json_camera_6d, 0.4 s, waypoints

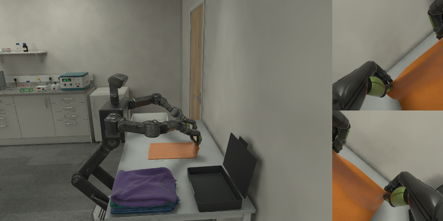R 229 240 1683, 26 91 32, 95 -30 7, 0, tips 13 40 124, 22 51 126, 2 50 125, -12 47 121, -27 49 110. L 226 179 1886, 27 92 27, -96 23 15, 0, tips 15 -37 125, 22 -52 126, 3 -52 127, -13 -47 122, -28 -49 110. Base. Camera 852, -2 -95 -30
{"right": {"position": [0.229, 0.240, 1.683], "rotation": [-0.161, -0.288, 0.944, 0.951, -0.301, 0.071], "gripper": 0.000, "thumb": [0.013, 0.040, 0.124], "index": [0.022, 0.051, 0.126], "middle": [0.002, 0.050, 0.125], "ring": [-0.012, 0.047, 0.121], "little": [-0.027, 0.049, 0.110]}, "left": {"position": [0.226, 0.179, 1.886], "rotation": [-0.076, 0.302, -0.950, -0.960, 0.235, 0.151], "gripper": 0.000, "thumb": [0.015, -0.037, 0.125], "index": [0.022, -0.052, 0.126], "middle": [0.003, -0.052, 0.127], "ring": [-0.013, -0.047, 0.122], "little": [-0.028, -0.049, 0.110]}, "base": [0.000, 0.000, 0.000]}

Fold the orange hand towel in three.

{"right": {"position": [0.176, 0.221, 1.675], "rotation": [-0.160, -0.289, 0.944, 0.953, -0.294, 0.072], "gripper": 0.000, "thumb": [0.020, 0.079, 0.103], "index": [0.018, 0.027, 0.113], "middle": [0.005, 0.039, 0.119], "ring": [-0.012, 0.047, 0.121], "little": [-0.027, 0.050, 0.109]}, "left": {"position": [0.173, 0.159, 1.880], "rotation": [-0.119, 0.298, -0.947, -0.968, 0.177, 0.177], "gripper": 0.000, "thumb": [0.020, -0.077, 0.103], "index": [0.019, -0.029, 0.115], "middle": [0.005, -0.038, 0.119], "ring": [-0.013, -0.047, 0.122], "little": [-0.028, -0.049, 0.110]}, "base": [0.000, 0.000, 0.000]}
